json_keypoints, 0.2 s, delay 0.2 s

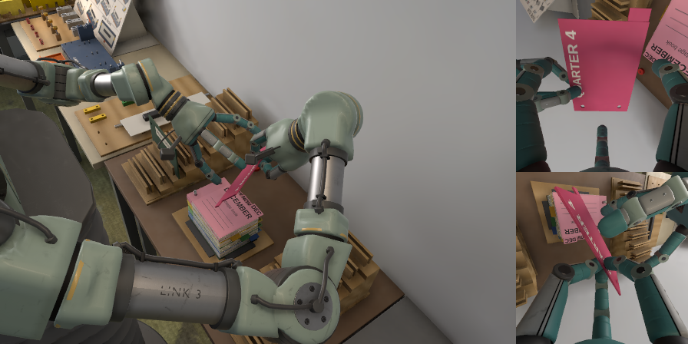R 518 -84 272, -7 56 -82, 53 72 45, 0, tips 0 -6 145, 8 6 146, -5 2 145. L 489 -33 250, 46 -71 -53, -50 29 -82, 138, tips 0 77 147, 66 -39 146, -67 -38 146. Base. Camera 137 -542 870, 43 53 -73, 81 -58 5
{"right": {"points": [526.3, -151.6, 370.3, 512.5, -91.0, 267.2, 523.1, -76.6, 276.2], "thumb": [0.0, -5.6, 145.4], "index": [7.7, 6.1, 146.2], "middle": [-5.2, 2.4, 145.3]}, "left": {"points": [433.9, 53.0, 313.5, 450.0, -10.1, 185.4, 528.4, -55.3, 315.1], "thumb": [0.0, 77.1, 146.5], "index": [66.3, -38.8, 146.3], "middle": [-67.3, -38.3, 146.2]}, "base": [0.0, 0.0, 0.000]}

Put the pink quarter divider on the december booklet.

{"right": {"points": [526.6, -151.7, 370.4, 504.6, -102.2, 260.3, 531.5, -65.5, 283.2], "thumb": [0.0, 18.6, 128.9], "index": [-22.8, -12.6, 120.2], "middle": [23.4, -13.5, 119.1]}, "left": {"points": [457.7, 34.5, 296.4, 471.0, -29.6, 168.4, 545.3, -79.4, 299.0], "thumb": [0.0, 77.1, 146.6], "index": [66.0, -38.6, 146.4], "middle": [-67.3, -39.0, 146.2]}, "base": [0.2, -0.1, 0.000]}
